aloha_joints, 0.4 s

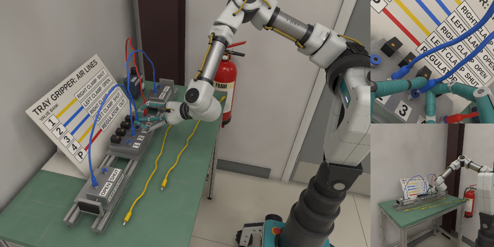R joints 120 5 -131 103 -141 71 17, 718 -3 115, 91 -8 -41, 5 -96 29, 7, tips 0 -16 198, -2 5 196, -9 2 198. Torso joints 312. Camera 330 738 740, 21 -76 -62, -96 -27 1
[2.095, 0.093, -2.281, 1.798, -2.463, 1.238, 0.298, 0.04, 0.000, -0.016, 0.198, -0.002, 0.005, 0.196, -0.009, 0.002, 0.198, 0.312]

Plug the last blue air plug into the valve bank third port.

[2.064, 0.085, -2.291, 1.788, -2.490, 1.245, 0.315, 0.10, 0.000, 0.003, 0.191, -0.020, -0.012, 0.185, 0.017, -0.010, 0.186, 0.312]
